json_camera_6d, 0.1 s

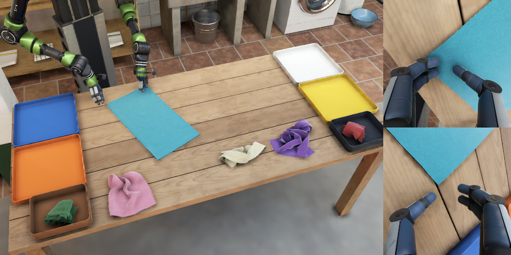R -497 -151 1962, 34 89 31, -1 33 -94, 38, tips 0 -28 146, 12 27 147, -12 27 147. L -276 -226 2051, 1 67 74, -12 74 -67, 22, tips 0 18 142, 12 -21 144, -12 -21 144. Base. Camera 1393, 0 -67 -74
{"right": {"position": [-0.497, -0.151, 1.962], "rotation": [0.939, -0.321, -0.124, -0.010, 0.333, -0.943], "gripper": 0.038, "thumb": [0.000, -0.028, 0.146], "index": [0.012, 0.027, 0.147], "middle": [-0.012, 0.027, 0.147]}, "left": {"position": [-0.276, -0.226, 2.051], "rotation": [0.993, 0.080, -0.086, -0.117, 0.735, -0.667], "gripper": 0.022, "thumb": [0.000, 0.018, 0.142], "index": [0.012, -0.021, 0.144], "middle": [-0.012, -0.021, 0.144]}, "base": [0.000, 0.000, 0.000]}

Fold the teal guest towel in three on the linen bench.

{"right": {"position": [-0.498, -0.154, 1.953], "rotation": [0.942, -0.210, -0.264, -0.155, 0.427, -0.891], "gripper": 0.039, "thumb": [0.000, -0.029, 0.145], "index": [0.012, 0.028, 0.147], "middle": [-0.012, 0.028, 0.147]}, "left": {"position": [-0.276, -0.233, 2.044], "rotation": [0.993, 0.081, -0.085, -0.117, 0.735, -0.667], "gripper": 0.035, "thumb": [0.000, 0.029, 0.146], "index": [0.012, -0.028, 0.146], "middle": [-0.012, -0.028, 0.147]}, "base": [0.000, 0.000, 0.000]}
